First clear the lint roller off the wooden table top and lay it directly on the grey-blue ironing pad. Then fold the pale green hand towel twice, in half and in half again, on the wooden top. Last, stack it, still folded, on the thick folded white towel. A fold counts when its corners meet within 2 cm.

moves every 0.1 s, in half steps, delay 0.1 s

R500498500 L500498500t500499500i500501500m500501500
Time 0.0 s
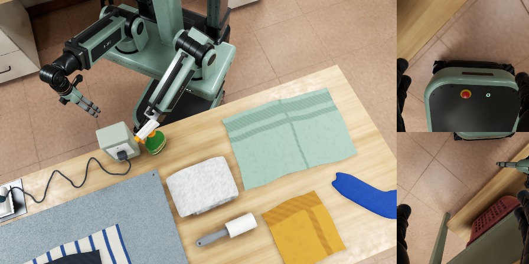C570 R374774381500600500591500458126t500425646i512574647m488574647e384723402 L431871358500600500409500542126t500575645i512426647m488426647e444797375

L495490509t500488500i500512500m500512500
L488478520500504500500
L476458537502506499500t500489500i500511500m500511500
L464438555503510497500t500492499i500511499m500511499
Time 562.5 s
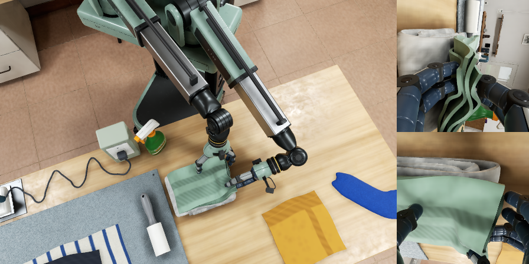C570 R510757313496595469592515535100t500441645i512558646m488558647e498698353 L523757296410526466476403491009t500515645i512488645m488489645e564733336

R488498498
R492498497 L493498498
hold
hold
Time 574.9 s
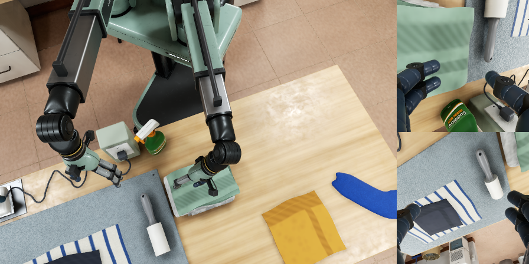C570 R425706292508596472599489493107t500437646i512562647m488562647e419655333 L483742294452586482420449470055t500537645i512464647m488464647e511691330

L429512494503500492500
L451514496502500495500
L467518498
L476520499
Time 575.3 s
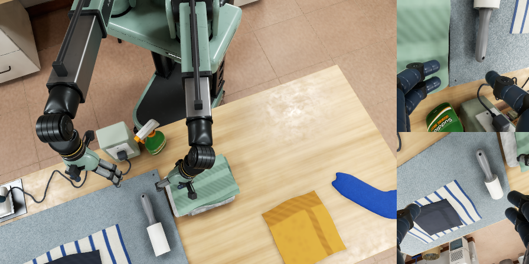C570 R425706292508596472599489493107t500437646i512562647m488562647e419655333 L471745293456588484417453469055t500537645i512464647m488464647e498691328

L482524498
L487524499
L489526500
L489522500
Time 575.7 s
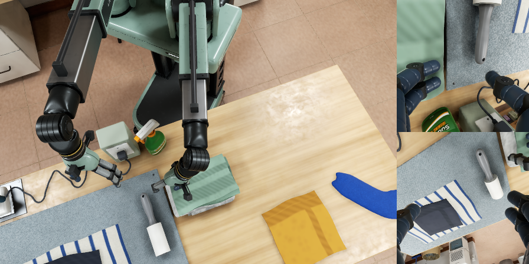C570 R425706292508596472599489493107t500437646i512562647m488562647e419655333 L468749293456588484417453469055t500537645i512464647m488464647e495694328

L492514501
hold
hold
hold
hold
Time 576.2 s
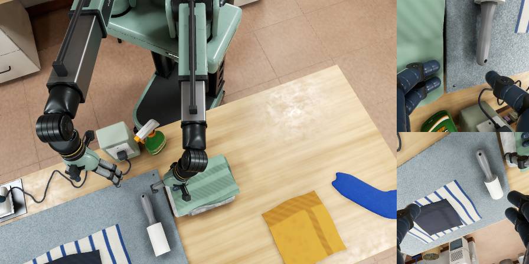C570 R425706292508596472599489493107t500437646i512562647m488562647e419655333 L467752293456588484417453469055t500537645i512464647m488464647e494697328

L497500503m500499500
L496500506
L497500508
L497498510
L496498512
